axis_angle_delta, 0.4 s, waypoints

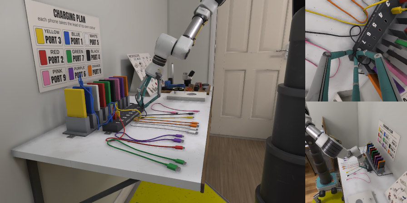R 543 -283 44, 41 0 -91, 91 0 41, 7, tips 0 -19 200, 6 2 201, -3 1 201. Base. Camera 214 562 286, 30 -92 -25, -95 -30 -2

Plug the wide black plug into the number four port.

position: -0.8 0.0 0.2; gripper: 0.8; thumb: 0.0 1.1 -0.3; index: -1.4 -0.7 -0.6; middle: 1.5 -0.8 -0.7
base: 0.0 0.0 0.0
